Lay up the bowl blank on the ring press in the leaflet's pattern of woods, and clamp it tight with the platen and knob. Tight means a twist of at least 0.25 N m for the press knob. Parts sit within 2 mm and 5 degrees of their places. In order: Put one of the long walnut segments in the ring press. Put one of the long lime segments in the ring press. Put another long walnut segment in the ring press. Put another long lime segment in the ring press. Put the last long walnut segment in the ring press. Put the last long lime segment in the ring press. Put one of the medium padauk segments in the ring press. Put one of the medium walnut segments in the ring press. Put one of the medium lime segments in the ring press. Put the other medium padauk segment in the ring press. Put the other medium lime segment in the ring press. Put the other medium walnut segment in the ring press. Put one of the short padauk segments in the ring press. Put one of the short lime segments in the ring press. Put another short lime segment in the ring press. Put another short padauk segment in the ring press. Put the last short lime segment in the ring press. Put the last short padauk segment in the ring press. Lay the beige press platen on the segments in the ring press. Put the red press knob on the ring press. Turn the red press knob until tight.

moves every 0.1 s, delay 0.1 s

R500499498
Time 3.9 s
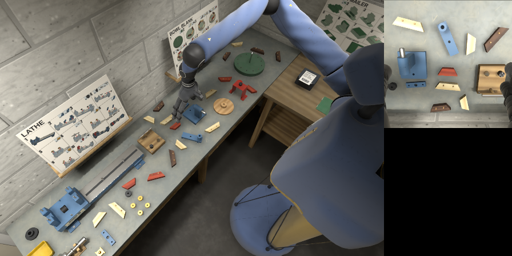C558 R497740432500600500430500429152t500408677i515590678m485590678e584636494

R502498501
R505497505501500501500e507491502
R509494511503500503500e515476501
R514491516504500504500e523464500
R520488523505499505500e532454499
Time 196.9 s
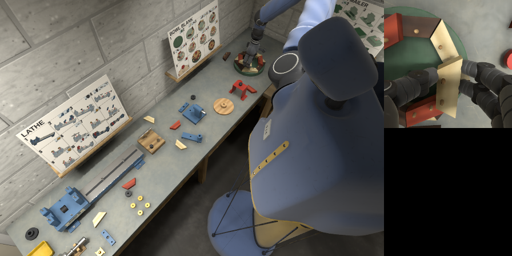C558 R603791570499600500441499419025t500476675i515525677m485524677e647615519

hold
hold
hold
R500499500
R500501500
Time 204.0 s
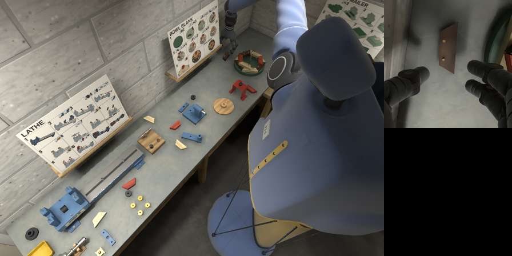C558 R565792607500600499587500451052t500462677i515536679m485537678e608629534

R501499499
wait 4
R502498499
hold
hold
R501498498
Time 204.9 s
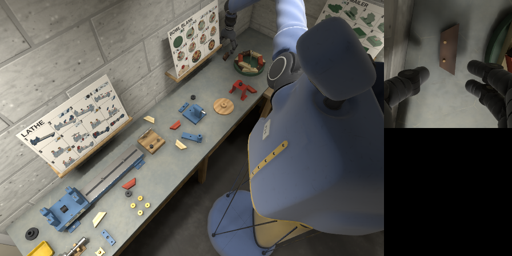C558 R565792607500600499587500452052t500462677i515536679m485537678e608630534

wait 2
R501502499
R501507499t500501500i500499500m500499500
R502514499501500501500
R502518500i500498499
R501518500i500499500m500498500
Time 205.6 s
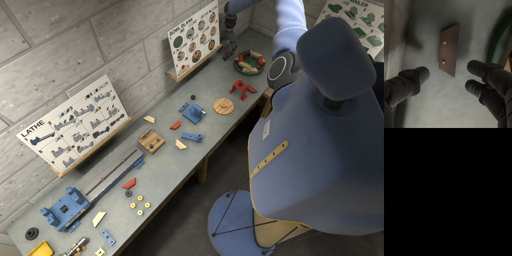C558 R566796607500600500587500452051t500463677i515536679m485536678e607632534

R501517499
R501514499
R501512498t500501500
R501509498
R501507499
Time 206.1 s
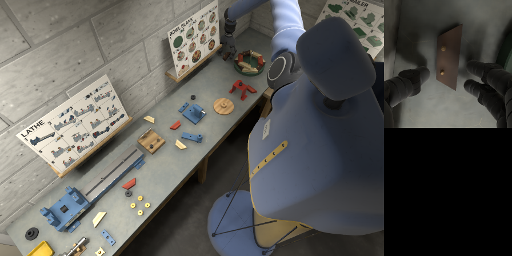C558 R566806607499600500587500452049t500463677i515535679m485535678e603639535

hold
hold
R501498498t500505500i500495500m500495500
Rt500513500i500487500m500487500
Rt500503499i500498499m500499499
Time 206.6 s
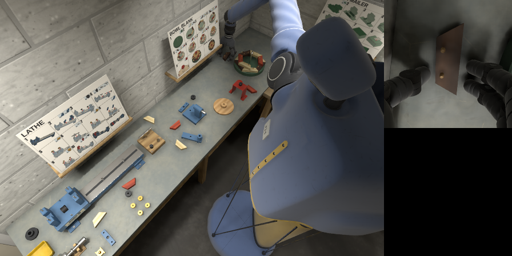C558 R566808608499600500587501452046t500465677i515534679m485534678e603640535

Rt500509497i500492498m500492498
Rt500519493i500484495m500484495
Rt500530488i500476492m500475492
Rt500528488i500477492m500477492
Rt500528488m500477492
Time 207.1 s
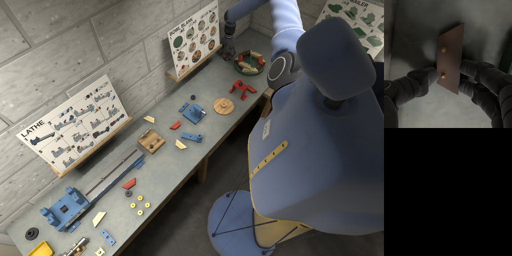C558 R566808607499600500587501452025t500476675i515524677m485524677e603640535

hold
hold
R501493499
R501488499
R501481499
R500475499e505495499
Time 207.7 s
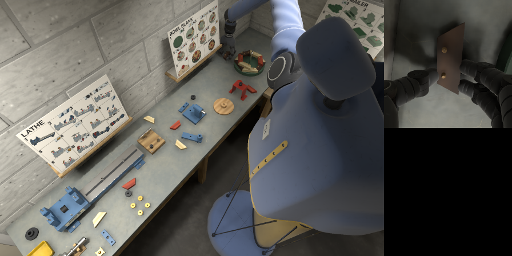C558 R566804607499600500587501452025t500476675i515524677m485525677e604637535

R500472499e506494499
R502472496500501500500e506491498
R509473488500505500500e509485497
R516474478499510500500e515479495
R521476469499513500500e519475492
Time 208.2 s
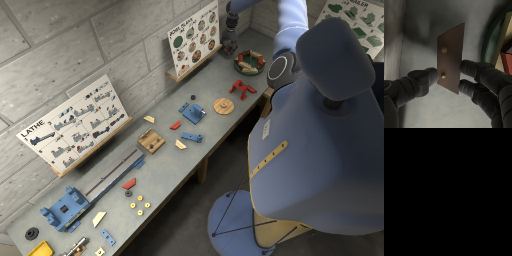C558 R568791604499600501585501447025t500476675i515524677m485525677e610628533

R523480460499515500500e521475491
R524484457499516500500e522478490
R524486457499516500500e522480490
R528492458499516500500
R534494462499516500500
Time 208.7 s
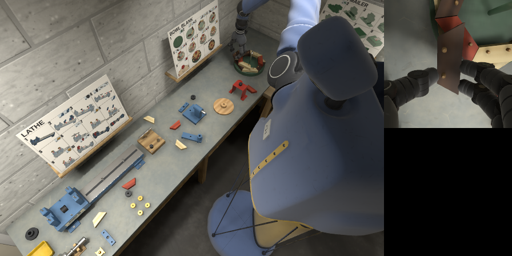C558 R581782583500600501566501425025t500476675i515524677m485525677e624611526

R539497468499515500500
R544498473499514500500
R544500481499512500500e518496491
R541500488499510500500
R534501494499507500500
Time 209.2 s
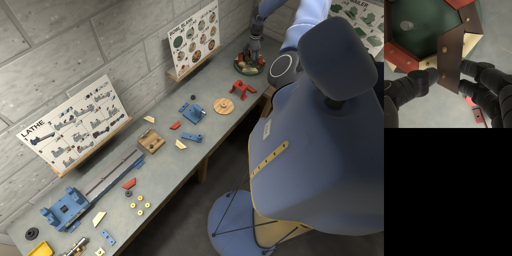C558 R605782568500600500542500409025t500476675i515524677m485525677e639601518

R526503498499505500500
R513511500
R502516501
R498515501
R498510501
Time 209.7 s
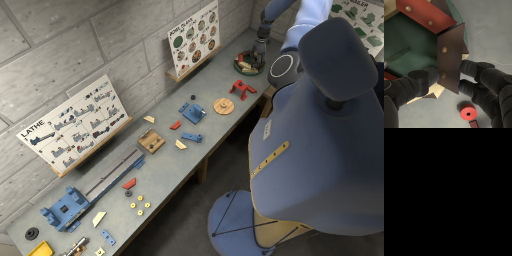C558 R612788568499600499538499408025t500476675i515524677m485525677e639604519

R499504499
hold
hold
hold
hold
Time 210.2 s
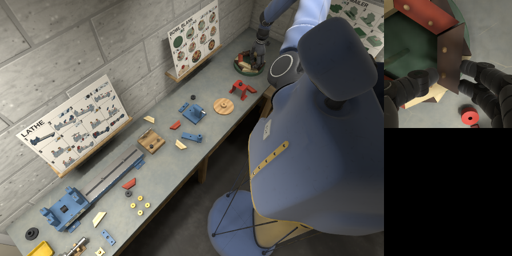C558 R612790569500600499538499408025t500476675i515524677m485525677e638606520

hold
R499499500
R498499500
hold
hold
hold
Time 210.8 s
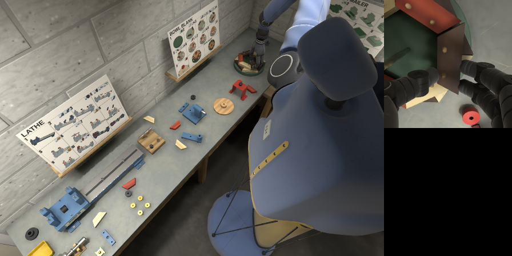C558 R611790569500600499538499408025t500476675i515524677m485525677e637606520

R501500499501501499500
R501502499
R500503499
R499504500
R499504499
R499504499
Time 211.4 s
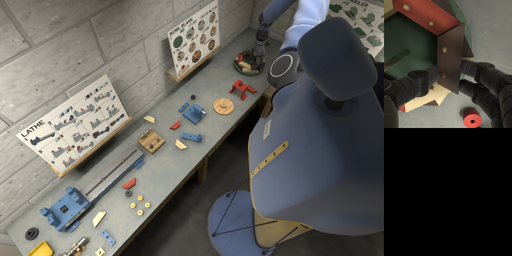C558 R611792569500600500537500407025t500476675i515524677m485525677e636608521

R500503499
R500502499e498511504
R500502499
R501502499
R501503499
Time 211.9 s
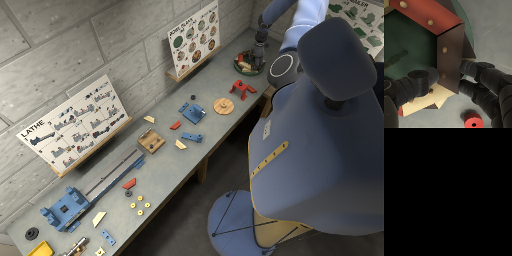C558 R611795569500600500538500407025t500476675i515524677m485525677e636610522

R500503499
R500502499
R500502499
hold
R500502499
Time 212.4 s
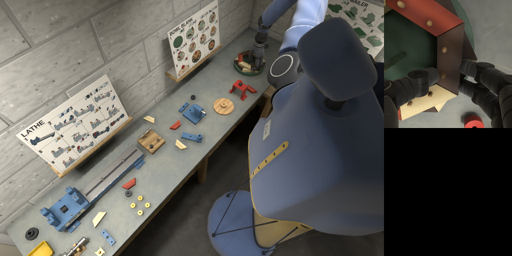C558 R611796569500600500538500407025t500476675i515524677m485524677e636611523

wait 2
R500501499
R500500499t500520492i500483494m500482494
Rt500507498i500494499m500494499
Rt500499500i500501500m500501500
Rt500498500i500502500m500502500
Rt500497500i500503500m500503500
Rt500497500i500504500m500504500
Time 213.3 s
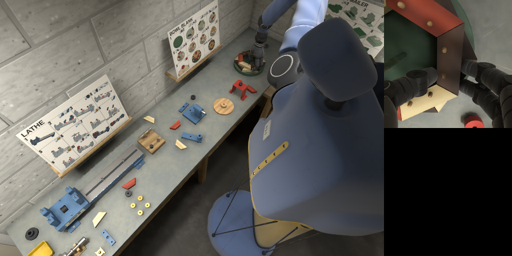C558 R612796569501600500538499407030t500473676i515526678m485527677e636611523

Rt500497500
Ri500504500m500504500
hold
hold
Rm500500501
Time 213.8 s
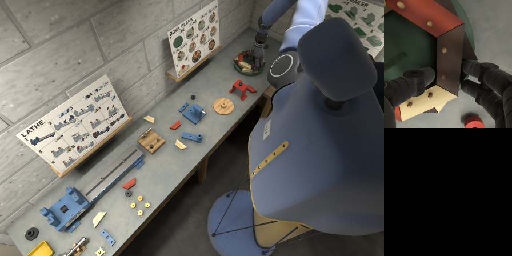C558 R612796569501600500538500407037t500470676i515530677m485531678e636611523

Rm500499500
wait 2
R500494498
R500488498
R500480499t500499500m500501500
R500475498t500498501
R499474495500499500500t500498501i500501501
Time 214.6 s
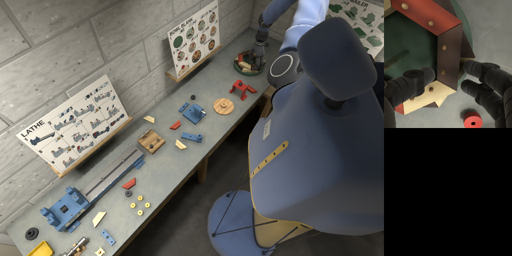C558 R612792569501600500538500407038t500470676i515531677m485530677e637607521

R499476494500497500500t500498501e506489494
R500483491499492500500
R502490489500487500500m500501501
R502494487500484501500
R502495486500482501500
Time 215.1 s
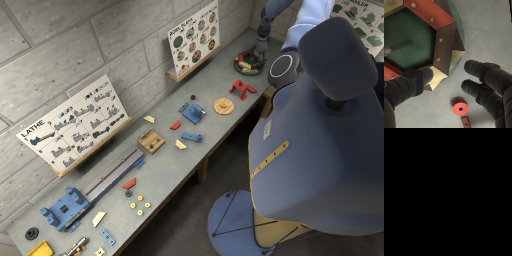C558 R612782566501600500548500412041t500468677i515532678m485531678e640598517

R503496486501481501500
R502497486501482501500
R502497486500482500500e496499501
R502498485500482500500
R501499484501482500500
